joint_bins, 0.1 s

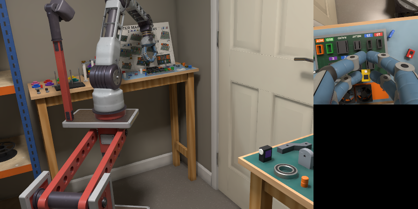R joints 10 24 93 -12 76 -126, 806 -138 932, -26 -15 -95, -50 87 0, 0, tips 18 -5 146, 18 8 146, -18 14 147, -18 -14 147. Torso joints 262. Base. Camera -1076 -506 1272, 93 17 -32, 16 -98 -6

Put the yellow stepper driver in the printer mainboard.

128 132 127 124 128 125 0 128 128 128 128 128 128 128 128 128 128 128 128 128 128 128 128
